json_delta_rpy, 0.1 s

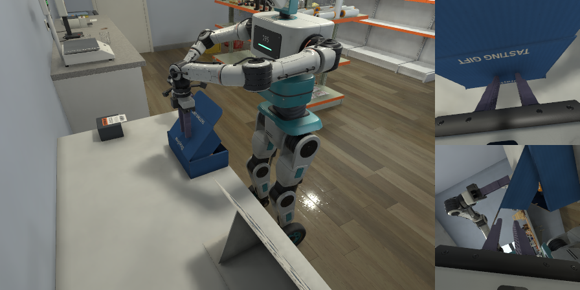R 428 -142 977, -7 100 0, -54 -3 -84, 28. L 526 47 932, 1 0 -100, -7 100 0, 40. Base. Camera 761 954 1522, -31 -75 -58, -92 39 -1

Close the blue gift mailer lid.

{"left": {"position": {"x": -0.3, "y": -0.1, "z": -1.2}, "grip": 0.32}}
